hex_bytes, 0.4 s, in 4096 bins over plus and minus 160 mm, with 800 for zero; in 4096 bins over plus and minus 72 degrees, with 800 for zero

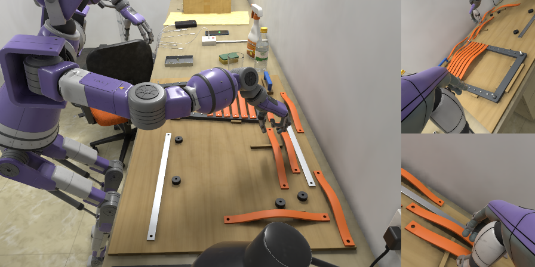R 216 609 813, 1 100 1, 100 -1 -2, 32, tips 15 23 124, 24 70 125, 7 70 125, -10 40 66. L -297 493 1346, 0 100 0, -90 0 43, 96, tips 15 12 123, 21 -106 124, 4 -106 125, -13 -107 122. Base. Camera 1479, -2 61 79, 100 3 0

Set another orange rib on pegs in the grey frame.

6D08AF9908118017FCAA9800800800800800800800800800800800800800800800800800800000800800800800800800800800800800800800800800800
